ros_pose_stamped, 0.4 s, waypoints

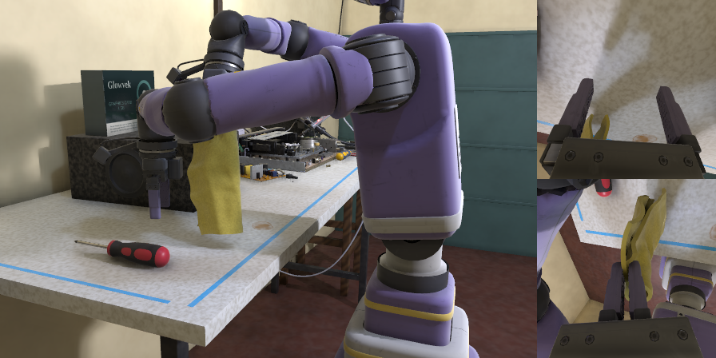R 329 118 204, -3 37 -93, 7 -93 -37, 5. L 440 127 59, 0 0 -100, 38 -93 0, 65. Camera -61 814 298, 38 -90 -22, -92 -39 0
right_pose: {position: {x: 0.3289, y: 0.1184, z: 0.2041}, orientation: {x: -0.981, y: -0.035, z: 0.006, w: 0.188}}
right_gripper: {position: 0.0047}
left_pose: {position: {x: 0.4397, y: 0.1270, z: 0.0590}, orientation: {x: 0.981, y: 0.193, z: 0.001, w: 0.002}}
left_gripper: {position: 0.0648}

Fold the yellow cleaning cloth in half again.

right_pose: {position: {x: 0.3288, y: 0.1184, z: 0.2042}, orientation: {x: -0.982, y: -0.035, z: 0.006, w: 0.187}}
right_gripper: {position: 0.0046}
